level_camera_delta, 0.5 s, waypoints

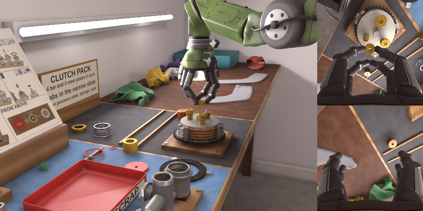R 145 250 1173, 0 100 0, -81 0 -59, 126, tips 18 -74 147, 18 74 146, -18 74 146, -18 -74 147. L 116 270 940, 0 100 0, -96 0 -29, 18, tips 19 16 146, 18 -18 146, -18 -7 142, -18 7 142. Base. Camera 391, 0 29 96, 100 1 0

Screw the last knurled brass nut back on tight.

R500500500500500500500t500500500i500500500m500499501r500500500 L512503483500467500486t500491497i500513495m500501499r500499499 B500500500
